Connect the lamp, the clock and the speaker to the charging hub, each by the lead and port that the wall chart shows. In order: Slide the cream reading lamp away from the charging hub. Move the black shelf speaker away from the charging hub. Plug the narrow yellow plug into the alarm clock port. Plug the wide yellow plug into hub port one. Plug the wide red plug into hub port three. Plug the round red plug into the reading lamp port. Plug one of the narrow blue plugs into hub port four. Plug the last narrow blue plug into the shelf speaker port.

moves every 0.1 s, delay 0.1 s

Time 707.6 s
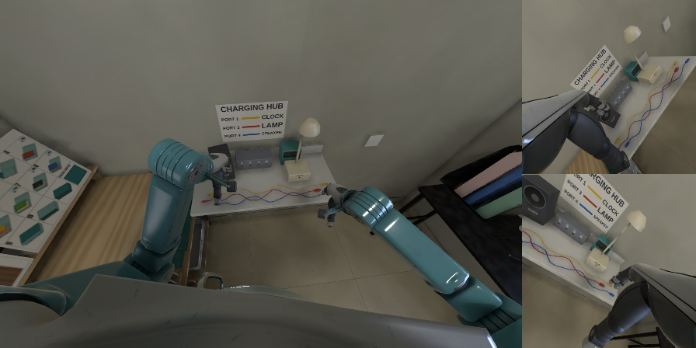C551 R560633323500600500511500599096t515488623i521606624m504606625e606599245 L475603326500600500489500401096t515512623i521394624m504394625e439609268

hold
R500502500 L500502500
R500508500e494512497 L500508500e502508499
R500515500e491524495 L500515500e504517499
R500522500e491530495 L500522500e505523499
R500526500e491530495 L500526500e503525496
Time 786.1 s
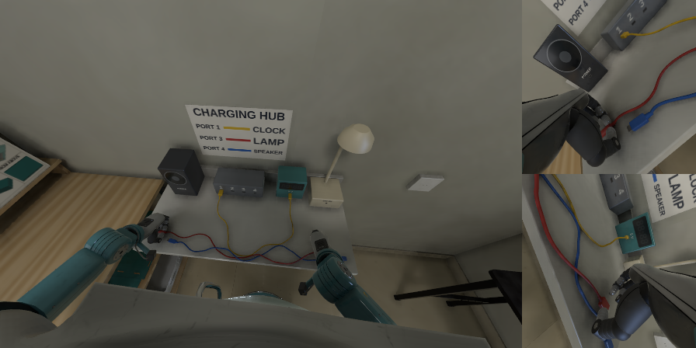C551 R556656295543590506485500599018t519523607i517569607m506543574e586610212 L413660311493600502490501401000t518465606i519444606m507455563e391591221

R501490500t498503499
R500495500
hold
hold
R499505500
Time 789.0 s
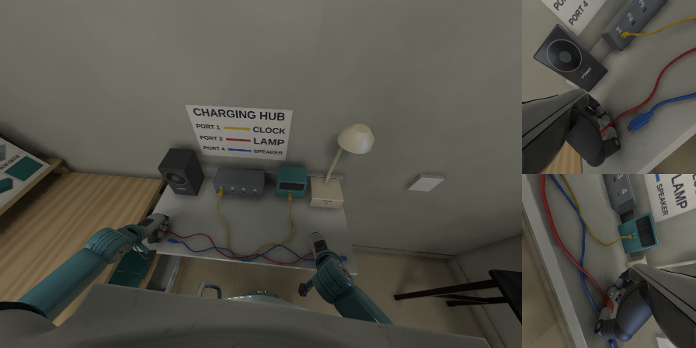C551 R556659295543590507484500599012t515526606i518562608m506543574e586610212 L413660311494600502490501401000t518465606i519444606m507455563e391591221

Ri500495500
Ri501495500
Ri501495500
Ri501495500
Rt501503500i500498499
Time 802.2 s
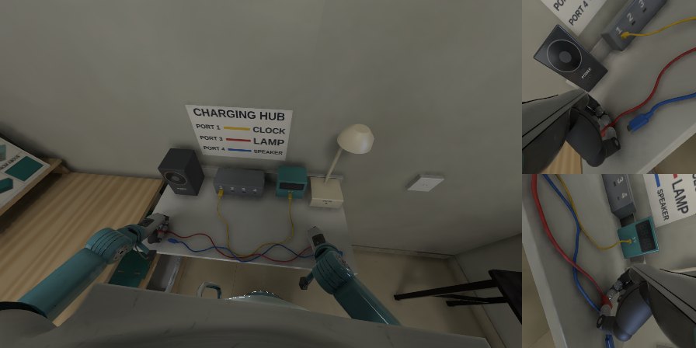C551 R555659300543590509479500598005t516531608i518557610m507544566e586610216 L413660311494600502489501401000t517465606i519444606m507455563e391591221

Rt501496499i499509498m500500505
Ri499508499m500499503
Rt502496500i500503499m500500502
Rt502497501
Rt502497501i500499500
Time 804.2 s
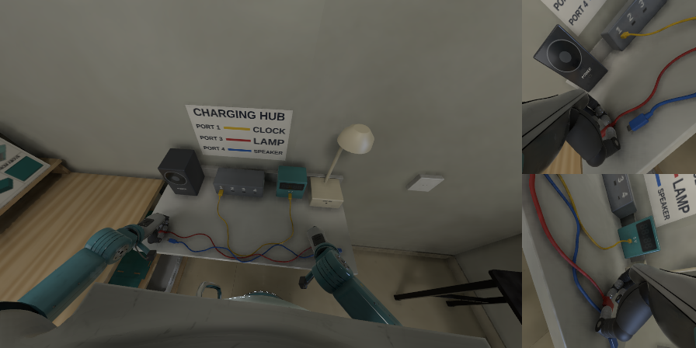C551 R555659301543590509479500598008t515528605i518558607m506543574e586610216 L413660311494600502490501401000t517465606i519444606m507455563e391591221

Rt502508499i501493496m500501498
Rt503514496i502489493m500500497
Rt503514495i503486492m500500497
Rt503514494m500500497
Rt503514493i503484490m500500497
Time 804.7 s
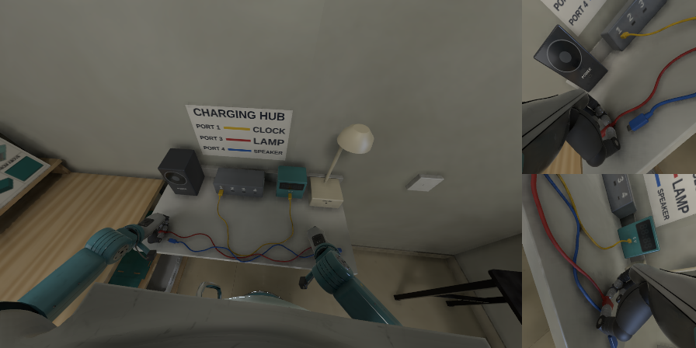C551 R555659301543590509479500598005t516531606i519558608m506543571e586610216 L413660311494600502490501401000t517465606i519444607m507455563e391591221

Rt503514493i503483490m500500497
Rm500500497
hold
Rt503514492m500500497
R501506500
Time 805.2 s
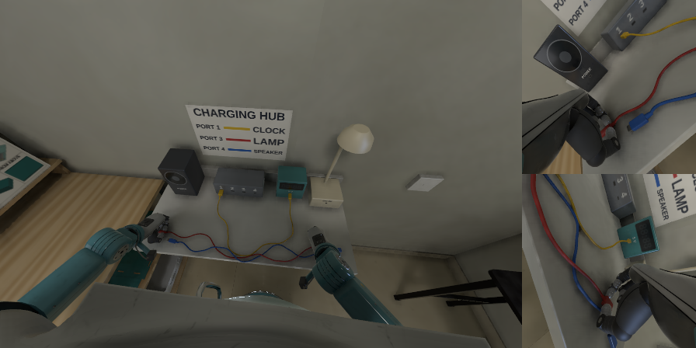C551 R556659301543590510479499598005t517531607i520558609m506544567e586610216 L413660311494600502490501401000t517465606i519444607m507455563e391591221

R501504500
R500501501m500501498
R500497501
R498492502t502514492i501482489
R497486502t501513493i501483490m500501499
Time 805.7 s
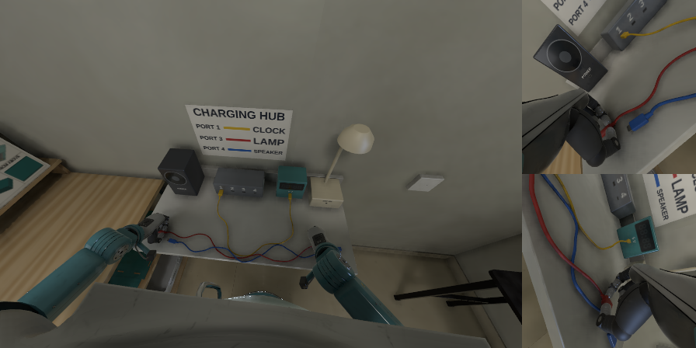C551 R555658300543590509479500598005t517532607i520559610m506544563e586610215 L413660311494600502490501401000t517465606i519444606m507455563e391591221

R496485503t501508496i500487493e501500506
R497488502t501506496i500489494
R498492502
hold
hold
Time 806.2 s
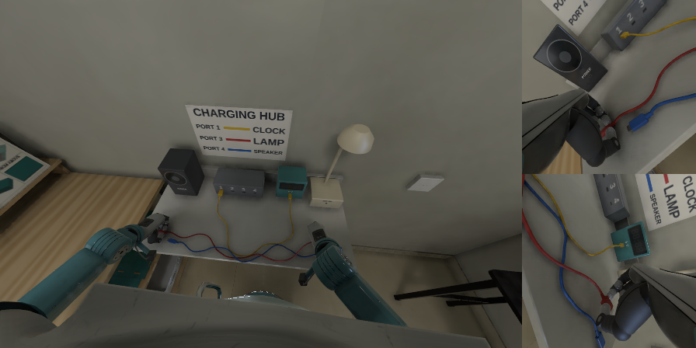C551 R554652302543590509479500598005t518532607i518559610m506545563e586611218 L413660311494600502490501401000t517465606i519444606m507455563e391591221

hold
hold
R499500500
hold
hold
R500500500
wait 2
R494498501499494500500
R487495501499487500500
R479491502499480500500t499507496
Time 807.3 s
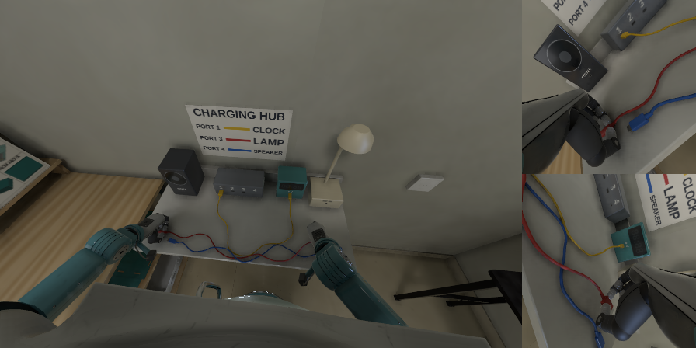C551 R553652302542590510476501597005t518532607i518559610m506545563e586611218 L413660311494600502490501401000t517465606i519444606m507455563e391591221

R474489501499474500500
R472487501499471500500t499507495i502488493
R472487502498471500500t500509494i503487492
R471490504498472500500t500511493i503485491
R469493507498472500500t500512493i503484491
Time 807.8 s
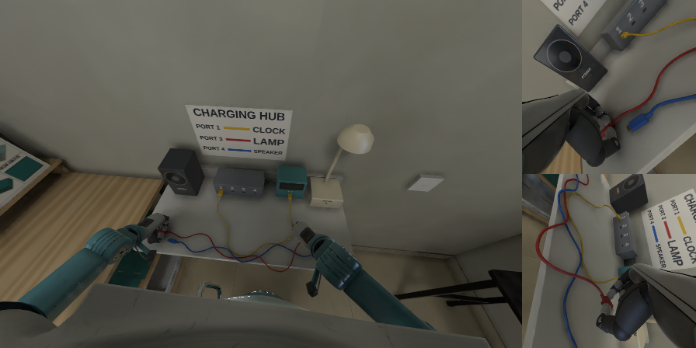C551 R540646303535590526436503577005t517532607i518559610m506545563e594608226 L413660311493600502490501401000t517465606i519444606m507455563e391591221

R459495511498472501500t501513492i502483489
R449495515498474501500t501514491i501482488
R443496519499475501500
R443498522499475500500
R444500524498475500500
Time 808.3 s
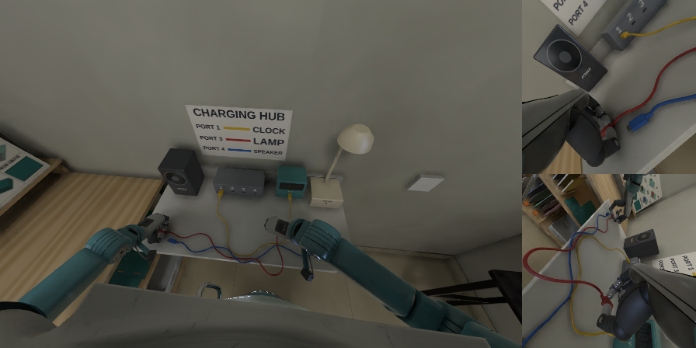C551 R516643309519591537407504537005t516532607i519559610m506545563e589607245 L413660311493600502490501401000t517465606i519444606m507455563e391591221

R445502526498476501500
R453507533499483501500
R463512540500492501500
R475514542
R485514540
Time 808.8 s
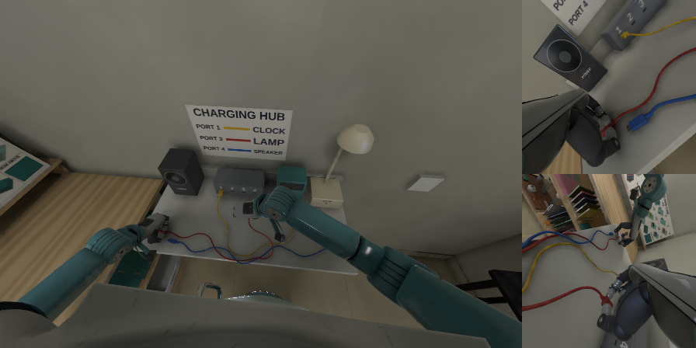C551 R490646325506592540400505504005t516532607i519559610m506545563e571601268 L413660311493600502490501401000t517465606i519444606m507455563e391591221

R494511533
R499508525
R501506517
R501505511500500500500t502510494i502485491
R501503506t501506496i501489493
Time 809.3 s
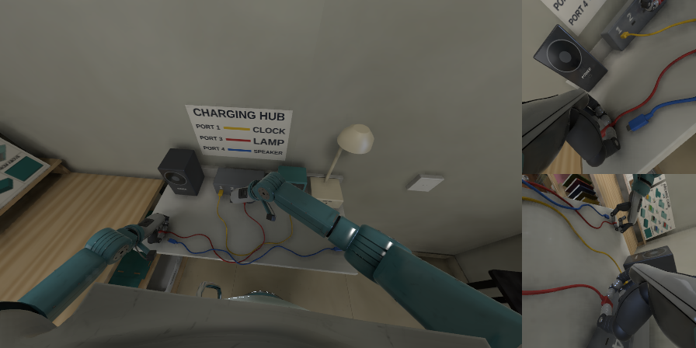C551 R487651340505592540400504504005t516532607i519559610m506545563e561596276 L413660311493600502490501401000t517465606i519444606m507455563e391591221

hold
R499501500
hold
hold
hold
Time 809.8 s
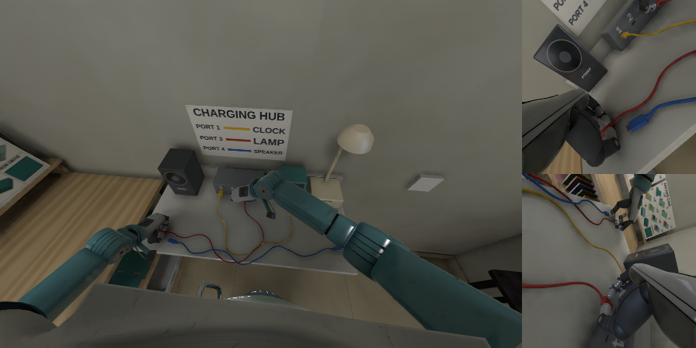C551 R487652342506592540400504504005t517532607i519559610m506545563e560595277 L413660311494600502490501401000t517465606i519444606m507455563e391591221

R500500500
hold
hold
hold
hold
R497499502498502502500
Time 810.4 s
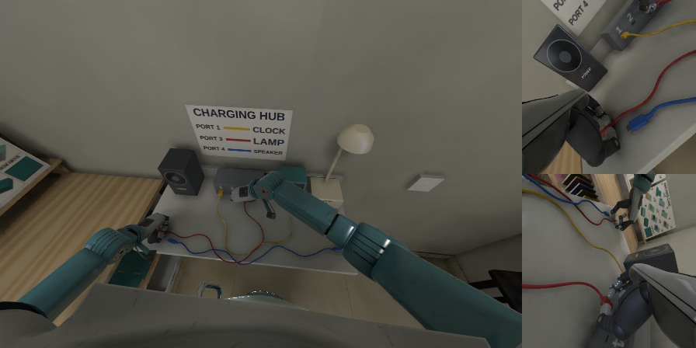C551 R487652342506592540400504504005t517532607i519559610m506545563e560595277 L413660311494600502490501401000t517465606i519444606m507455563e391591221

R495499503496504503500e497495505
R494498504495505504500e497494507
R495499503495505503500e497495506
R497499502497503502500e498497503
hold
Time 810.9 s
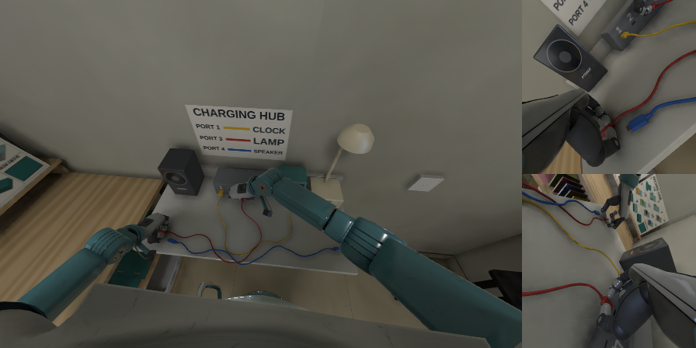C551 R484651343503594533401500511005t517532607i519559610m506545563e559593279 L413660311494600502490501401000t517465606i519444606m507455563e391591221

hold
hold
hold
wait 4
R499500500498500500500
R499499501497500499500e499494506
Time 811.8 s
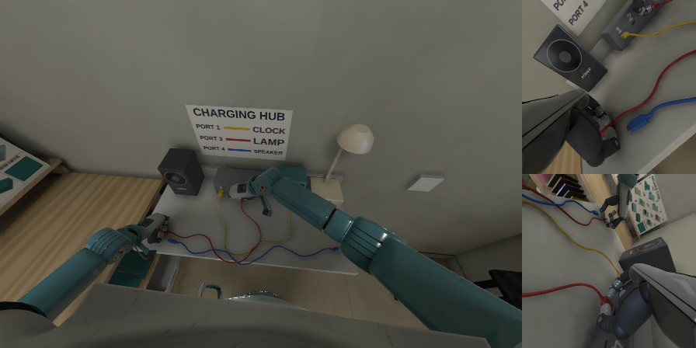C551 R485651343503595532401499511005t517532607i519559610m506545563e558593279 L413660311494600502490501401000t517465606i519444606m507455563e391591221

R499498502e499492508
R499499503e500493506
R499500503e500495505
R499501502e500496504
R499501503499500498500e497493505
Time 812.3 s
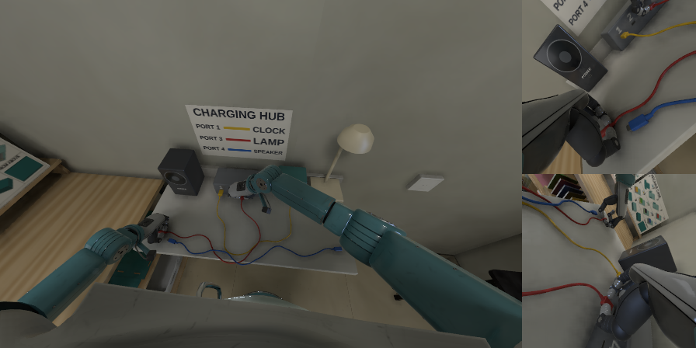C551 R484650344504595530401501511005t517532607i519559610m506545563e558590282 L413660311493600502490501401000t517465606i519444606m507455563e391591221

R499500504500500497500e496492506
R500499504500500501500t499507496i501488494e501495504
R501500505500500505500t499509495i502487493e506498502
R502500505500500502500t499511494i503486492e503496504
R502500506500500497500t499512492i503485490e497492506
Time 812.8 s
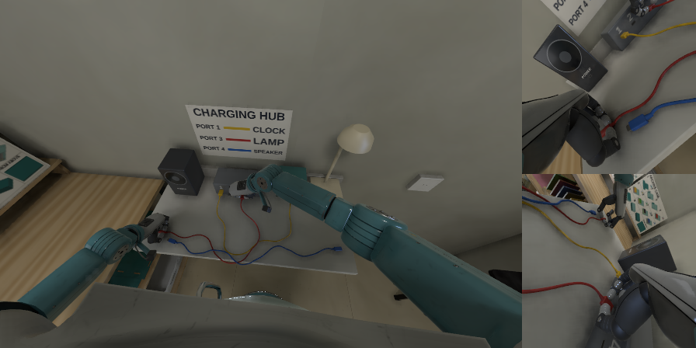C551 R484651345502595530401499511005t518531608i519558610m506545563e558587284 L413660311493600502490501401000t517465605i519444606m507455563e391591221

R502500507501500499500t499514492i502483490e499493505
R504499508501501504500t499515490i503482488e505497502
R504500508501501503500t498515491e503497503
R503500509500500499500i502482488e498494505
R502500508501500501500e500495504
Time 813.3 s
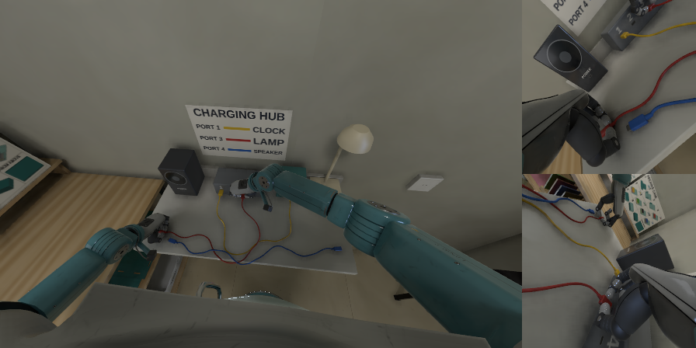C551 R485651346502595530401499511005t519532607i520558610m506545563e559585286 L413660312493600502490501401000t517464605i519444607m507455563e391591221

R502499508501500504500e504497503
R503500507500500497500e497491506
R503501507500500491500e489488508
R503501507500500497500
R503501505501501505500
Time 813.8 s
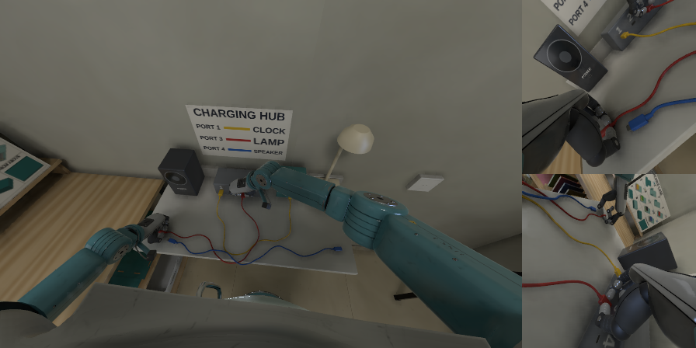C551 R485650347506595530401503511005t519532607i519558610m506545563e558582289 L413660311494600502490501401000t517464605i519444606m507455563e392591221

R503500505501501504500e506499502
R502500505500500499500e500493505
Re497493504
hold
hold
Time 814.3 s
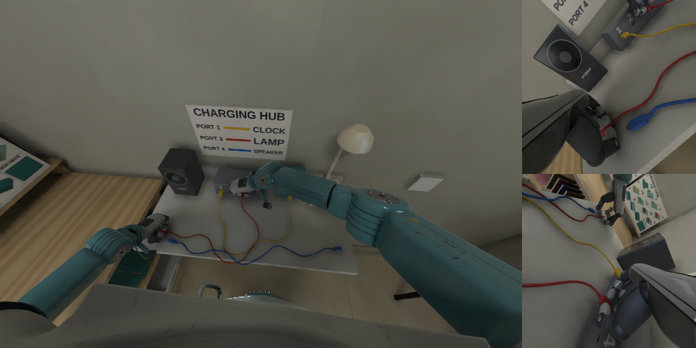C551 R485650347503596529401500511005t519532607i519558610m506545563e559581290 L413660311494600502490501401000t517464605i519444607m507455563e391591221

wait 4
R502501504
R502501502501501499500t498512494i502486491
R501501500t499504498i501495498
R500501499t500499500i499501500
Rt501498500i497502500
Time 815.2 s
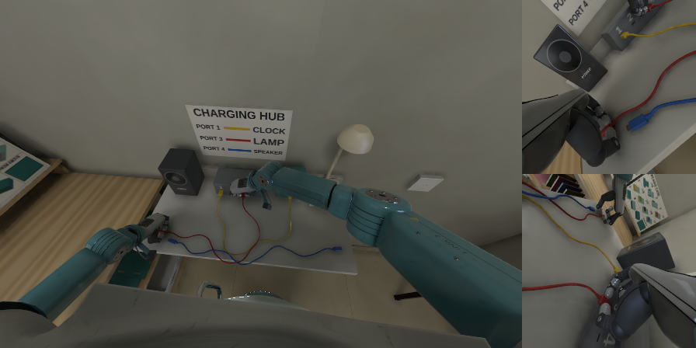C551 R485650347504595530401501511005t518532607i522558610m506545563e559580289 L413660311493600502490501401000t517464605i519444606m507455563e391591221

R500501499t501497501i499503500
R500502499504499500500t501497500i499503500
R499503498508499499500t500495499i499506499m500499502
R499503497509499499500t499498499m500499505
R498503497509499499500t499501499i499503498m500500506
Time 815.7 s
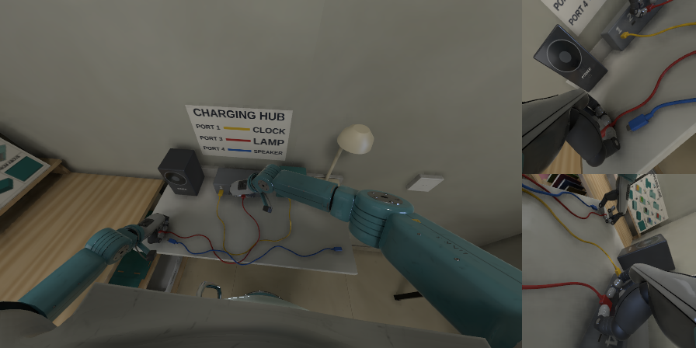C551 R485651346504593536401501511011t519528607i519562610m506545563e561581289 L413660311494600502490501401000t517464605i519444606m507455563e391591221

R498503497510499499500m500500506
R498502497510500500500m500500506
R498501498506500500500m500499505
Rt500501500
hold
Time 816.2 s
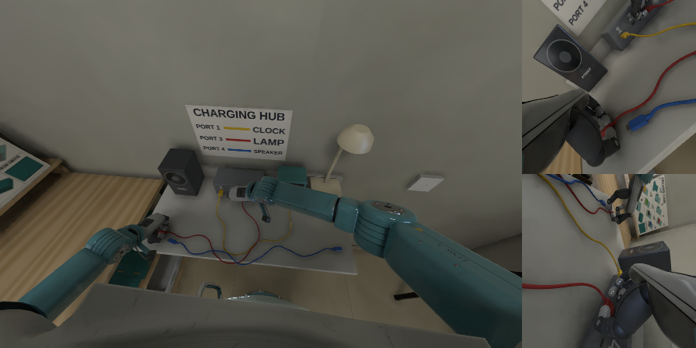C551 R484652345505587550400500510012t518528607i518565608m506544572e564586286 L413660311494600502490501401000t517464605i519444606m507455563e391591221

Ri500497500m500500501
Ri500495500
Rt500500499
Ri501495500
Ri501495500
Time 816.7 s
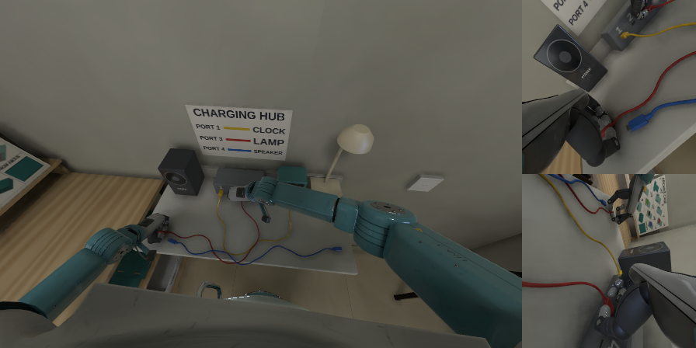C551 R484652345505587550400500510009t518528607i518561608m506543574e563586286 L413660311494600502490501401000t517464605i519444606m507455563e391591221

Ri501495500
Rt500500501i500497500
Rt500506499i500496497m500500499
Rt501511496i502491494m500500497
Rt502516493i503487491
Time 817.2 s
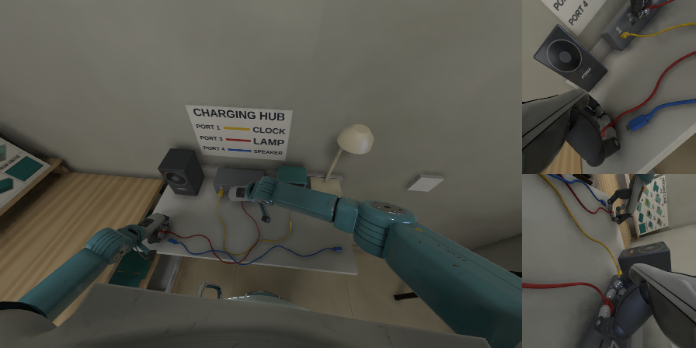C551 R484652345505587550400500510007t517529607i518557608m506544574e563586286 L413660311494600502490501401000t517464605i519444606m507455563e391591221

Rt501514493m500500497
Rt501515492i503484490m500500497
Rm500500497
Rm500500497
hold
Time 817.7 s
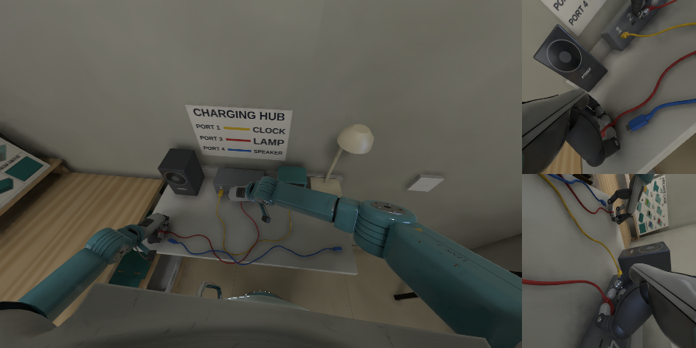C551 R484652345505587550400500510005t518531607i518558609m506544569e563586286 L413660311493600502490501401000t517464605i519444606m507455563e391591221

R501501502m500500497
R502500503
R502500504
R503499505m500501497
R503499506
R503500506
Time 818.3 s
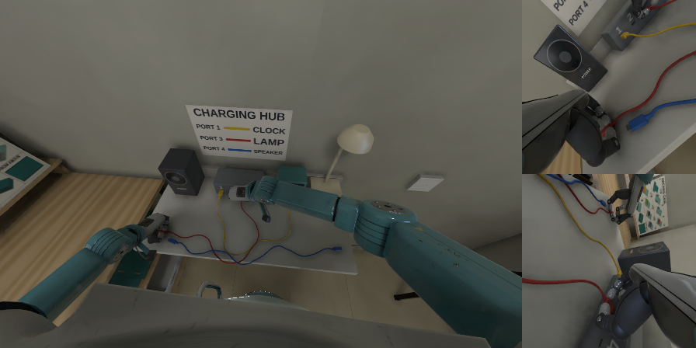C551 R484651346505587550400500509005t519531607i518559609m506544565e564585286 L413660311494600502489501401000t517464605i519444606m507455563e391591221

R502500506501500503500
R502500507501500505500
R503501507500501498500
R504502507499501491500
R504501507500501496500
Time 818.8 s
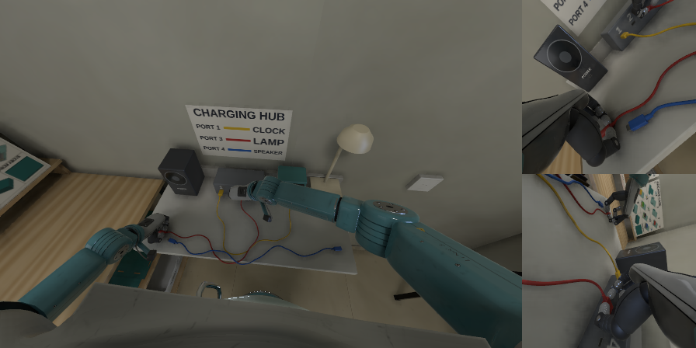C551 R484651346503587550400498509005t520531607i518559609m506545563e564585286 L413660312493600502490501401000t517464605i519444607m507455563e391591221

R504501508501501505500t497514492
R504501508501501505500
R504501508500500499500
hold
hold
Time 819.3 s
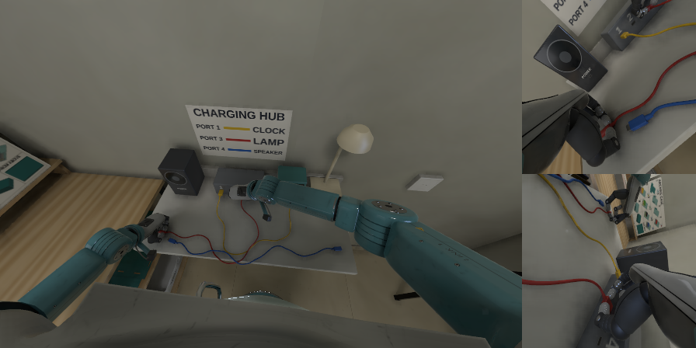C551 R484651347503587550400499509005t520531607i518558608m506545563e564585287 L413660312493600502490501401000t517464605i519444607m507455563e391591221

hold
hold
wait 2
R503501507500501497500
R503501507500501496500
R503501507501501500500
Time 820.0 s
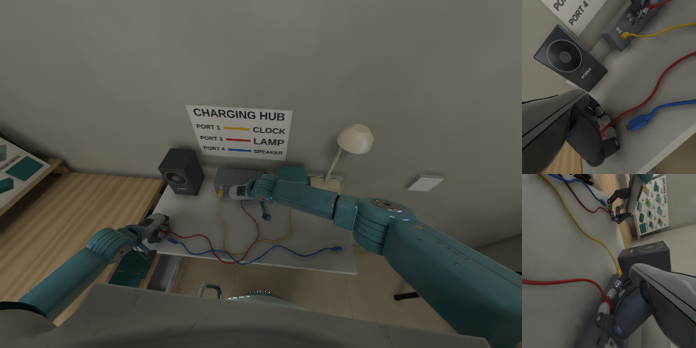C551 R484651347506587549400502509005t520531607i518558608m506545563e563584287 L413660312494600502490501401000t517464605i519444607m507455563e391591221

R503501507501501503500
R504502507500500497500t496515491
R504502507499500491500
R504502508500501496500
R504501508501501505500
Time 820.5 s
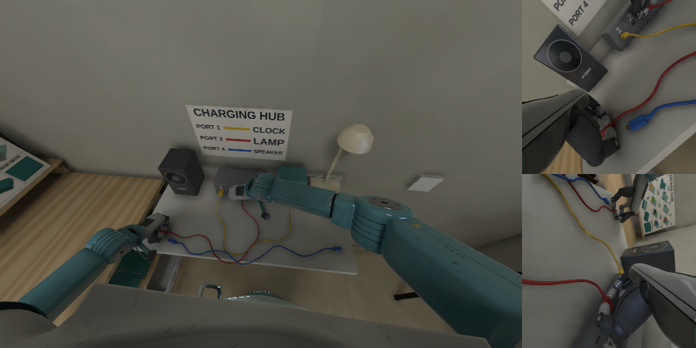C551 R485651347510587549401507509005t520531607i518559608m506545563e562584288 L413660312494600502490501401000t517464605i519444607m507455563e391591221

R504501508
R503501509500501499500
hold
Rt500514492
hold
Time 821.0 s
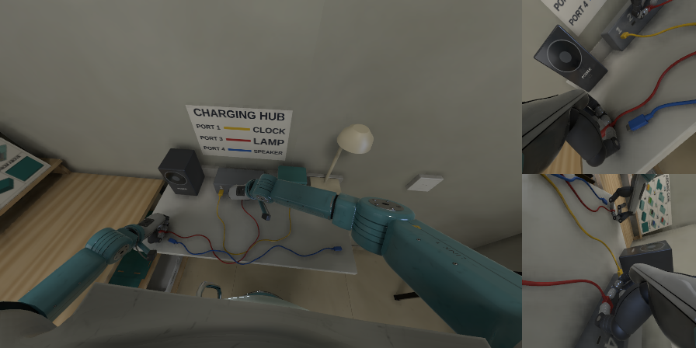C551 R485651347507587549400503509005t519532607i518559608m506545563e562584287 L413660312494600502490501401000t517464605i519444607m507455563e391591221

hold
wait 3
R503501507
R503501506501500501500
R503501506501500504500
R503501506500501505500
